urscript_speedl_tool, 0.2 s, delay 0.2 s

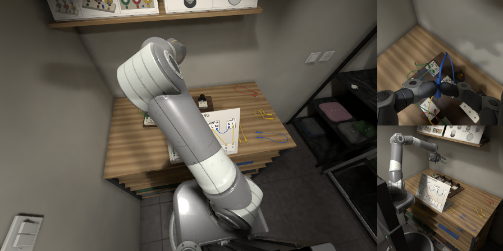R -184 557 717, -44 80 41, 67 0 74, 3, tips 0 -17 158, 30 117 164, 0 10 160, -30 125 157. Base. Head -9 55. Camera 877, 0 82 57, 100 0 0

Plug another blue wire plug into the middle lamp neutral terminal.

speedl(in_tool([-0.159, 0.159, 0.074, 0.36, 0.30, -0.38]), a=5)
rq_move(255)
set_thumb([0.000, 0.000, 0.000])
set_index([0.000, 0.000, 0.000])
set_middle([0.000, 0.000, 0.000])
set_ring([0.000, 0.000, 0.000])
set_base([0.000, 0.000, 0.00])
set_head([0.00, 0.00])
